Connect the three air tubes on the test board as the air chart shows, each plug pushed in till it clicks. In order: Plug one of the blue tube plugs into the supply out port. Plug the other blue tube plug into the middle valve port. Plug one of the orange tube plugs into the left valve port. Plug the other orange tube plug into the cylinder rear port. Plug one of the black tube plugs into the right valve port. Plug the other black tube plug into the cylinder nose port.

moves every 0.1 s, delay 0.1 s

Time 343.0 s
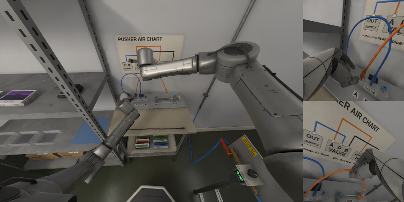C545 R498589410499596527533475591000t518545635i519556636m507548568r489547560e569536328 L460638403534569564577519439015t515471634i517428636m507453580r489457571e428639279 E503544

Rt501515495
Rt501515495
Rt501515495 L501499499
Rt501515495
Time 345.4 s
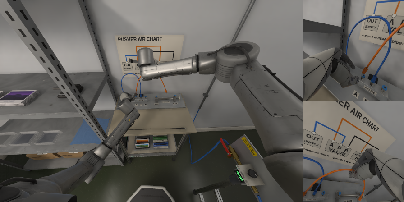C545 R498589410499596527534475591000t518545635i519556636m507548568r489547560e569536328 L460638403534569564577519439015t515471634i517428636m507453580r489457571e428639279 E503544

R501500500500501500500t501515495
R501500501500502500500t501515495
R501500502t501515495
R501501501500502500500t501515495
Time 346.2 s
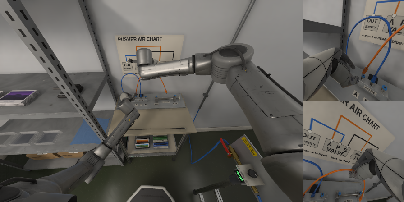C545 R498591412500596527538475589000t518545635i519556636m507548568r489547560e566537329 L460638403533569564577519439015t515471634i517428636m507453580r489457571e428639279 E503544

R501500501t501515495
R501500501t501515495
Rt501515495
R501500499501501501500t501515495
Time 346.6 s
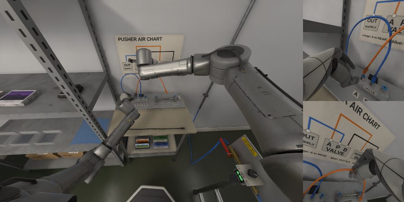C545 R498591414501596527539475589000t518545635i519556636m507548568r489547560e565538329 L460638403534569564577519439015t515471634i517428636m507453580r489457571e428639279 E503544

Rt501515495
R501499498500500500500t501515495
Rt501515495
Rt501515495
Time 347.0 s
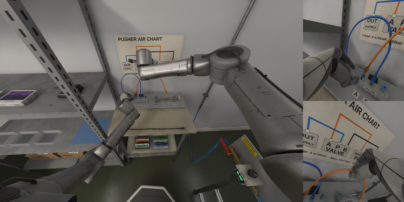C545 R498591414500596527540475588000t518545635i519556636m507548568r489547560e565538329 L460638403534569564577519439015t515471634i517428636m507453580r489457571e428639279 E503544

Rt501515495
Rt501515495
Rt501515495
Rt501515495
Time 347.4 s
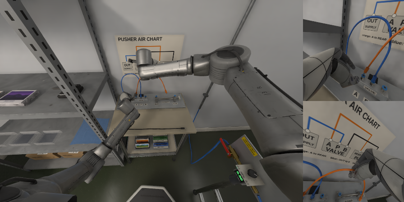C545 R498591414500596527540475588000t518545635i519556636m507548568r489547560e565538329 L460638403534569564577519439015t515471634i517428636m507453580r489457571e428639279 E503544

Rt501515495
Rt501515495
Rt501515495
Rt501515495
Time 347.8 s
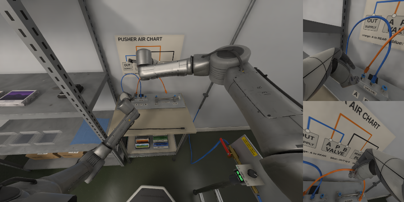C545 R498591414500596527540475588000t518545635i519556636m507548568r489547560e565538329 L460638403534569564577519439015t515471634i517428636m507453580r489457571e428639279 E503544

Rt501515495
Rt501515495
Rt501515495
Rt501515495
Rt501515495
R501500498t501515495
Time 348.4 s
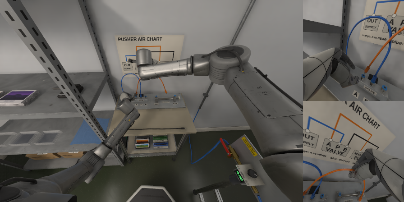C545 R498591414500596527540475588000t518545635i519556636m507548568r489547560e565538329 L460638403534569564577519439015t515471634i517428636m507453580r489457571e428639279 E503544

Rt501515495
R501501498t501515495
R501501498t501515495
R501501498t501515495
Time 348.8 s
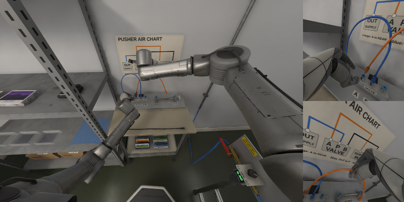C545 R498592413500596527540475588000t518545635i519556636m507548568r489547560e565539329 L460638403534569564577519439015t515471634i517428636m507453580r489457571e428639279 E503544

R501501498t501515495
R501501498t501515495
R500502498t501515495
Rt501515495
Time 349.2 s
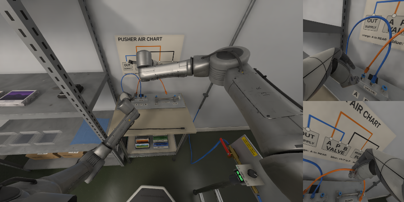C545 R498593413500596527540475588000t518545635i519556636m507548568r489547560e565539329 L460638403534569564577519439015t515471634i517428636m507453580r489457571e428639279 E503544

R501501499t501515495
R501501499t501515495
R501501499t501515495
R501500498t501515495
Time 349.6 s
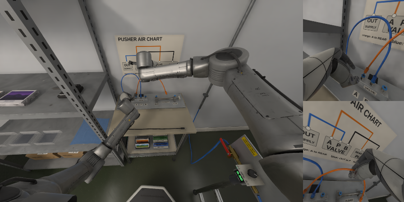C545 R498594413500596527540475588000t518545635i519556636m507548568r489547560e565540329 L460638403534569564577519439015t515471634i517428636m507453580r489457571e428639279 E503544

R500500498t501515495
Rt501515495
Rt501515495
Rt501515495
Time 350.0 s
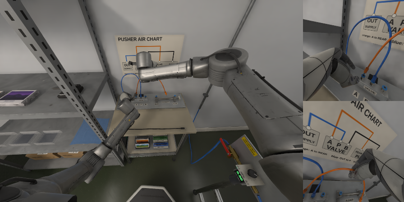C545 R498595413500596527540475588000t518545635i519556636m507548568r489547560e565540329 L460638403534569564577519439015t515471634i517428636m507453580r489457571e428639279 E503544

Rt501515495
Rt501515495
Rt501515495
Rt501515495
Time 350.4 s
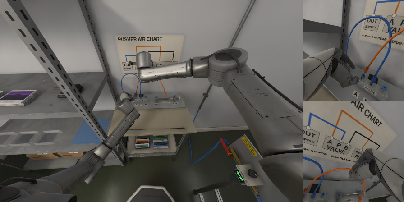C545 R498595413500596527540475588000t518545635i519556636m507548568r489547560e565540329 L460638403534569564577519439015t515471634i517428636m507453580r489457571e428639279 E503544

Rt501515495
Rt501515495
Rt501515495
R501497499t501515495
R501496498500499500500t501515495
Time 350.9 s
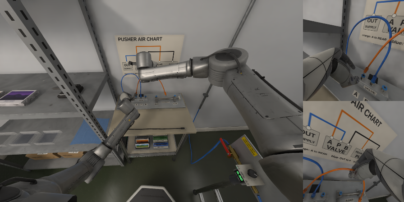C545 R498595413500596527540475588000t518545635i519556636m507548568r489547560e565540329 L460638403534569564577519439015t515471634i517428636m507453580r489457571e428639279 E503544

R501495498t501515495
R501494498500499500500t501515495
R501494499500498500500t501515495
R501496499500497500500t501515495
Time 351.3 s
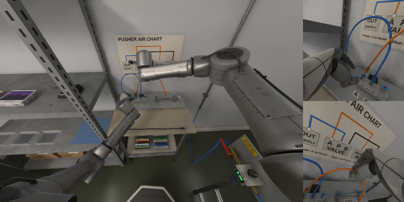C545 R498593413500596527538475589000t518545635i519556636m507548568r489547560e565539329 L460638403534569564577519439015t515471634i517428636m507453580r489457571e428639279 E503544

R502497499t501515495
R502498498500498500500t501515495
R502498496500497501500t501515495
R502499495500496501500t501515495
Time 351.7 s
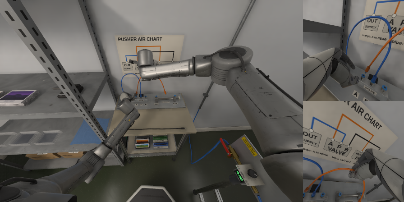C545 R498592413499596527535475590000t518545635i519556636m507548568r489547560e567539329 L460638403534569564577519439015t515471634i517428636m507453580r489457571e428639279 E503544

R502499495500497500500t501515495e505498499
R502498496500497500500t501515495
R501498496500497500500t501515495
R501499496t501515495
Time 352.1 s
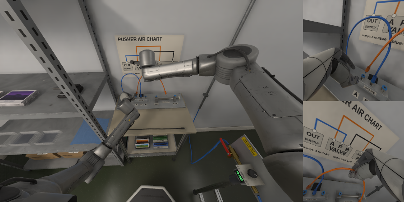C545 R498592412497596527531475592000t518545635i519556636m507548568r489547560e570538328 L460638403534569564577519439015t515471634i517428636m507453580r489457571e428639279 E503544

R501499497500499500500t501515495
R501499497500499500500t501515495
Rt501515495
Rt501515495
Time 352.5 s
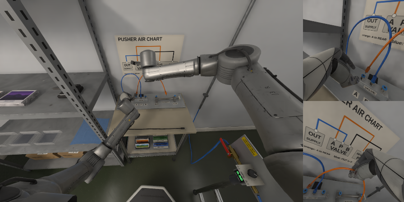C545 R499592411497596527529475592000t518545635i519556636m507548568r489547560e571538328 L460638403534569564577519439015t515471634i517428636m507453580r489457571e428639279 E503544

Rt501515495
Rt501515495
Rt501515495
Rt501515495
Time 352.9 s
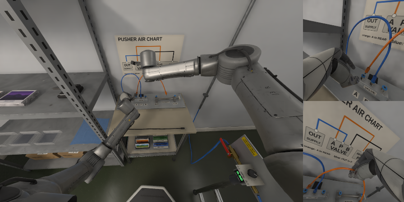C545 R499592411497596527529475593000t518545635i519556636m507548568r489547560e571538328 L460638403534569564577519439015t515471634i517428636m507453580r489457571e428639279 E503544

Rt501515495
Rt501515495
Rt501515495
Rt501515495
Rt501515495
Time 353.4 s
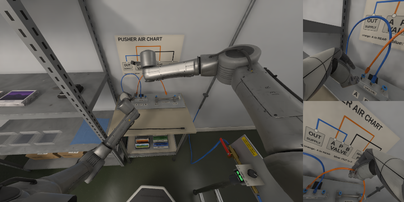C545 R499592411497596527529475593000t518545635i519556636m507548568r489547560e571538328 L460638403534569564577519439015t515471634i517428636m507453580r489457571e428639279 E503544

Rt501515495
Rt501515495
Rt501515495
Rt501515495
Rt501515495
Rt501515495
Rt501515495
Rt501515495
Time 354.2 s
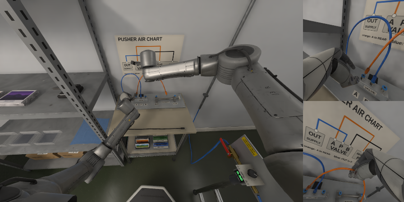C545 R499592411497596527529475593000t518545635i519556636m507548568r489547560e571538328 L460638403534569564577519439015t515471634i517428636m507453580r489457571e428639279 E503544

Rt501515495
Rt501515495
Rt501515495
Rt501515495
Rt501515495
Rt501515495
Rt501515495
Rt501515495
Rt501515495
Rt501515495
Rt501515495
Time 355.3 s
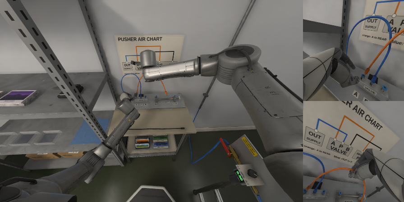C545 R499592411497596527529475593000t518545635i519556636m507548568r489547560e571538328 L460638403534569564577519439015t515471634i517428636m507453580r489457571e428639279 E503544

Rt501515495
Rt501515495
Rt501515495
Rt501515495
Rt501515495
Rt501515495
Rt501515495
Rt501515495
Rt501515495
Rt501515495
Rt501515495
Rt501515495
Rt501515495
Rt501515495
Rt501515495
Rt501515495
Rt501515495
Rt501515495
Rt501515495
Rt501515495
Rt501515495
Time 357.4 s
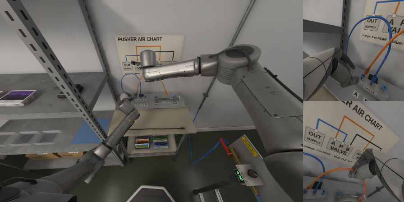C545 R499592411497596527529475593000t518545635i519556636m507548568r489547560e571538328 L460638403534569564577519439015t515471634i517428636m507453580r489457571e428639279 E503544

Rt501515495
Rt501515495
Rt501515495
Rt501515495
Rt501515495
Rt501515495
Rt501515495
Rt501515495
Rt501515495
Rt501515495
Rt501515495
Rt501515495
Rt501515495
Rt501515495
Rt501515495
Rt501515495
Rt501515495
Rt501515495
Rt501515495
Rt501515495
Rt501515495
Rt501515495
Rt501515495
Rt501515495
Rt501515495
Rt501515495
Rt501515495
Rt501515495
Rt501515495
Rt501515495
Rt501515495
Rt501515495
Rt501515495
Rt501515495
Rt501515495
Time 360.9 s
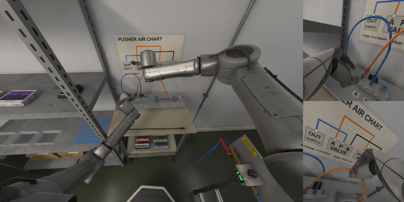C545 R499592411497596527529475593000t518545635i519556636m507548568r489547560e571538328 L460638403534569564577519439015t515471634i517428636m507453580r489457571e428639279 E503544

Rt501515495
Rt501515495
Rt501515495
Rt501515495
Rt501515495
Rt501515495
Rt501515495
Rt501515495
Rt501515495
R500499499t501515495
Rt501515495
R500499500t501515495
R500498500t501515495
R500499500t501515495
